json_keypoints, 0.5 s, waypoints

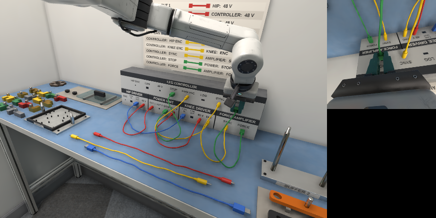R 876 -170 132, 50 0 -86, -1 100 0, 16. Base. Camera 218 -197 407, 81 39 -44, 46 -89 4
{"arm": {"points": [815.7, -170.2, 235.9, 876.2, -187.8, 132.3, 876.0, -152.2, 132.2]}, "base": [0.0, 0.0, 0.000]}

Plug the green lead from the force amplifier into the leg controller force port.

{"arm": {"points": [823.5, -169.5, 234.8, 884.0, -179.3, 131.2, 883.8, -159.3, 131.1]}, "base": [0.1, 0.0, 0.000]}
